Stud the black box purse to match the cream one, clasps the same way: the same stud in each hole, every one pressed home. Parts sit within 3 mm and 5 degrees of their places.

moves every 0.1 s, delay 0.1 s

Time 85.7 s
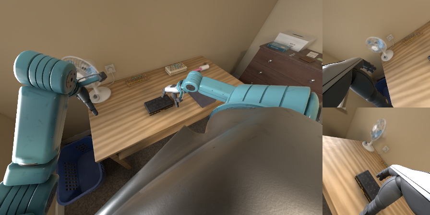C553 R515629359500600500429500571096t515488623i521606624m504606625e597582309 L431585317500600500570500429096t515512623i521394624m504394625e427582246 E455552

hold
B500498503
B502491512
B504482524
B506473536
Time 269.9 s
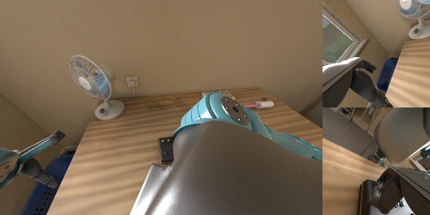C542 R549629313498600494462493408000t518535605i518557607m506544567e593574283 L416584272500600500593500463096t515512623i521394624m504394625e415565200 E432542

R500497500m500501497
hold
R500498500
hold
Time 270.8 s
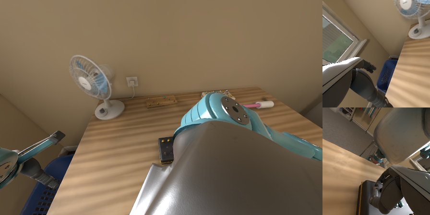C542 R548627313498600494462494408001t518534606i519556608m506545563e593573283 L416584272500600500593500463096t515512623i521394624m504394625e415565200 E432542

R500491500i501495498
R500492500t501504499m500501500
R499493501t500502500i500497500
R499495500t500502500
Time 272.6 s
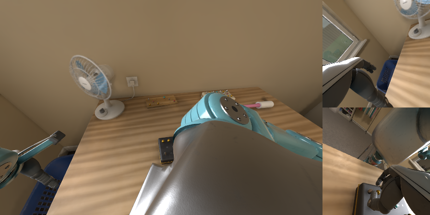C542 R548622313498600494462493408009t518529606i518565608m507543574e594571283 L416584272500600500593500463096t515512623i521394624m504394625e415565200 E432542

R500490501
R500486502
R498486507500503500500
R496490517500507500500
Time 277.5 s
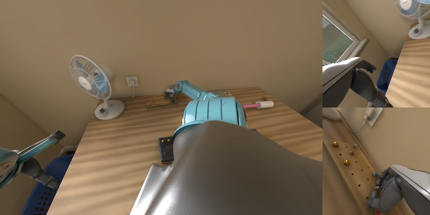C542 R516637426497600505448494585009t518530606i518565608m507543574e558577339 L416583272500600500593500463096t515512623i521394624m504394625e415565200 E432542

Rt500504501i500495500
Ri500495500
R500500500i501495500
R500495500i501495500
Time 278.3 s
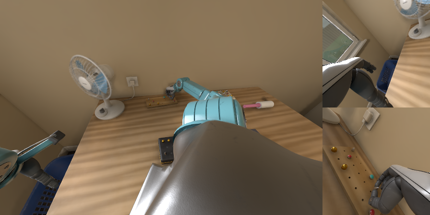C542 R516631425497600505447494585001t517533606i518557608m507543573e560575338 L416583272500600500593500463096t515512623i521394624m504394625e415564200 E432542

R506464487500488500500t501506498i501494498m500500497
R509468474500484500500m500500497
R511477462500481500500m500500497
R512486455499480500500i501494497m500500497
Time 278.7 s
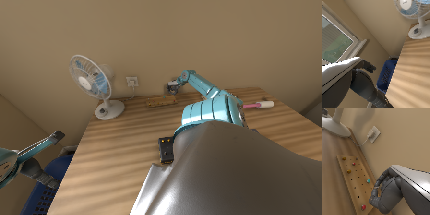C542 R519617418496600505433493574001t518534606i519556608m507543569e567572335 L416583272500600500593500463096t515512623i521394624m504394625e415564200 E432542

R513494452499480500500e524505472
R514500452499480500500m500500497
R515501452499480500500
R516500453499480500500
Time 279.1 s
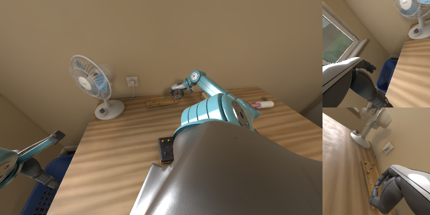C542 R525614398495600504414494551001t518534606i519556608m507543565e578575323 L416584272500600500593500463096t515512623i521394624m504394625e415565200 E432542

R516500453499480500500m500501498
R516501452499480500500
R515502451499480500500
R513503451499480500500
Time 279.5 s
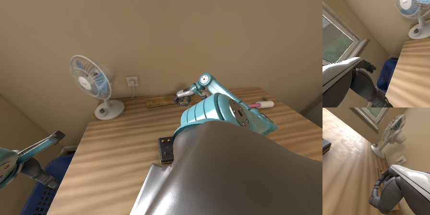C542 R532614378495600503403494525001t518534606i519556608m507544563e584577311 L416584272500600500593500463096t515512623i521394624m504394625e415565200 E432542

R513503451499480500500
R515502452499480500500
R516502452499480500500
R514503452498481500500
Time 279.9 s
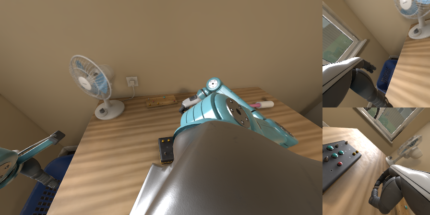C542 R538615358494600501400495497001t518534606i519556608m507544563e589577298 L416584272500600500593500463096t515512623i521394624m504394625e415565200 E432542

R512505454498481500500e502505472
R512508457499480500500e498509475
R511511463499480500500
R510513469499480500500
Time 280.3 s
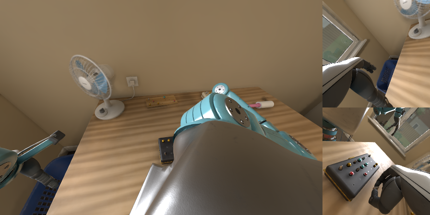C542 R543617340495600499405495469001t518534606i519556608m507544563e591577286 L416583272500600500593500463096t515512623i521394624m504394625e415564200 E432542

R508512476499482500500
R505510482499486500500
R502506489499491500500
R501503495
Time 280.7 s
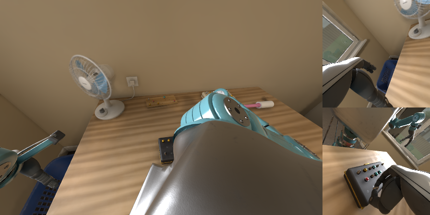C542 R546621330495600498415494448001t518534606i519556608m507544563e591577282 L416583272500600500593500463096t515512623i521394624m504394625e415564200 E432542

R500501499
hold
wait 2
R500504500
R500507500
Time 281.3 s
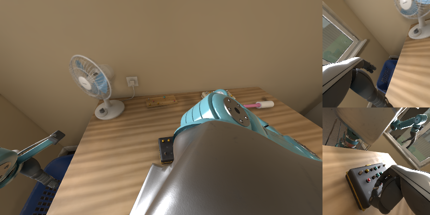C542 R546622330495600497416494447001t518534606i519556608m507544563e591577282 L416583272500600500593500463096t515512623i521394624m504394625e415564200 E432542

R500507500
R500505500
R500504500
hold
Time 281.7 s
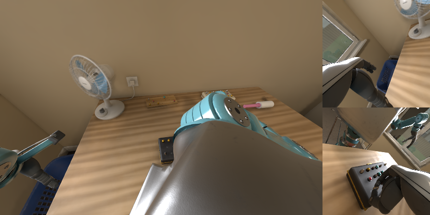C542 R546624330495600497416494447001t518534606i519556608m507544563e591578282 L416583272500600500593500463096t515512623i521394624m504394625e415564200 E432542

R500501500
hold
hold
R499502500
R499504500
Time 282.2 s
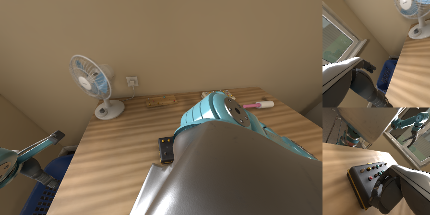C542 R546625330495600497415494447001t518534606i519556608m507544563e590578282 L416583272500600500593500463096t515512623i521394624m504394625e415564200 E432542

R499505500
R500504501
R500503501
hold
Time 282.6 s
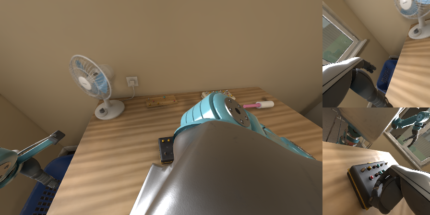C542 R546626330495600497415494447001t518534606i519556608m507544563e590579282 L416583272500600500593500463096t515512623i521394624m504394625e415564200 E432542

hold
hold
hold
hold
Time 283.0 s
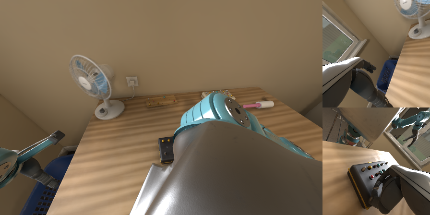C542 R546627330495600497415494447001t518534606i519556608m507544563e590579282 L416583272500600500593500463096t515512623i521394624m504394625e415564200 E432542

R499499500
hold
hold
hold
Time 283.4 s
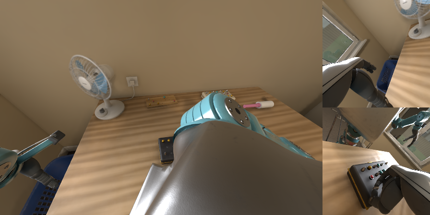C542 R546627330495600497415494447001t518534606i519556608m507544563e590579282 L416583272500600500593500463096t515512623i521394624m504394625e415564200 E432542

R500503500
R500506501
R500505501
hold
R500499500
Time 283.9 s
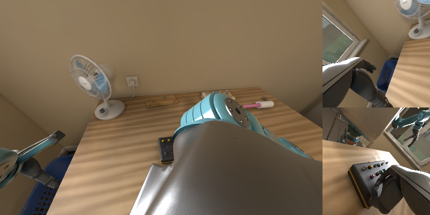C542 R546628330495600497416494447001t518534606i519556608m507544563e590579282 L416583272500600500593500463096t515512623i521394624m504394625e415564200 E432542

R500496500
hold
hold
R500499500
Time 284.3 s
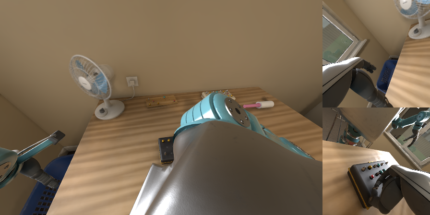C542 R546627330495600497415494447001t518534606i519556608m507544563e590579282 L416583272500600500593500463096t515512623i521394624m504394625e415564200 E432542

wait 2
Rt500503498i500497498
Rt500499500i500499500
Ri500501500
Rt500498500i500502500
Rt500497500i500503500
Rt500497500i500503500
Rt500495500i499507499m500499504
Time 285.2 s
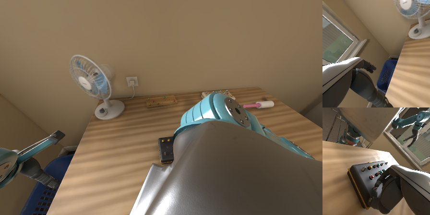C542 R546627330495600497415494447005t518531606i518558609m507544563e590579282 L416583272500600500593500463096t515512623i521394624m504394625e415564200 E432542

Rt500498500m500500506
Rm500500507
Rm500500506
R500496500t500501500m500500505
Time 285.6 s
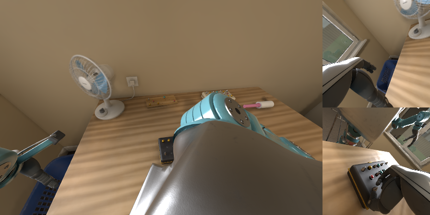C542 R546627330495600497415494447011t518528606i518565608m507544570e590579282 L416583272500600500593500463096t515512623i521394624m504394625e415564200 E432542

R501490501
R500482503500503500500
R498475507500507500500
R493475516500512500500
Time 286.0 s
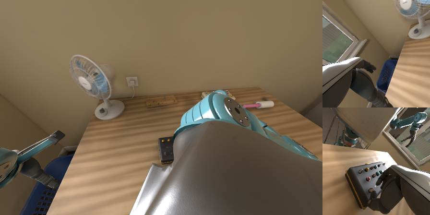C542 R546622331495600497414494449010t518529607i518565608m507544573e591577282 L416583272500600500593500463096t515512623i521394624m504394625e415564200 E432542

R486480527500517500500
R478487537500519501500m500500501
R472493542500520500500
R469498544500520500500
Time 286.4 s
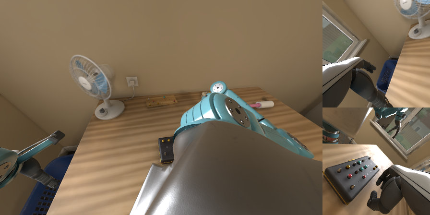C542 R539614343494600498404494471010t518529607i518565608m507544574e591577289 L416583272500600500593500463096t515512623i521394624m504394625e415564200 E432542

R470502545500520500500
R470504545501520500500
R469503546501520500500
R470501546501521500500
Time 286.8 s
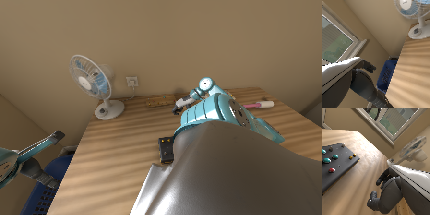C542 R526615362495600499400495500010t518529606i518565608m507544574e586580302 L416583272500600500593500463096t515512623i521394624m504394625e415564200 E432542

R471500546501521500500
R471500546501520500500
R471501547501520500500
R471503548501520500500
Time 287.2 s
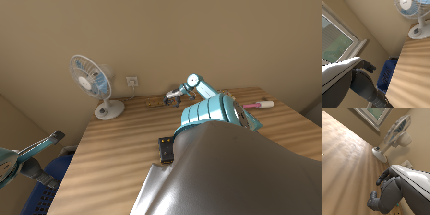C542 R514614381495600501404495529010t518529606i518565608m507544574e578581316 L416583272500600500593500463096t515512623i521394624m504394625e415564200 E432542

R472506547501520500500
R473512544502520500500
R476519540502521500500
R480525534501521500500
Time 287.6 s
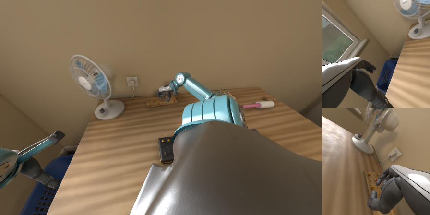C542 R502618400495600503417495555010t518529606i518565608m507544574e569579329 L416583272500600500593500463096t515512623i521394624m504394625e415564200 E432542

R484528527501520500500
R488526519501517500500
R491521512501514500500
R495514507501509500500
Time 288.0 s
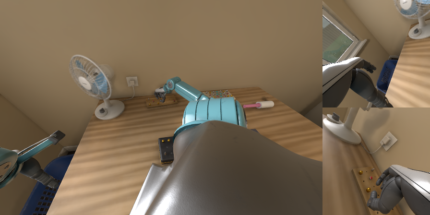C542 R496628411496600504434494575010t518529606i518565608m507544574e559581335 L416583272500600500593500463096t515512623i521394624m504394625e415564200 E432542

R498507503
hold
hold
hold
hold
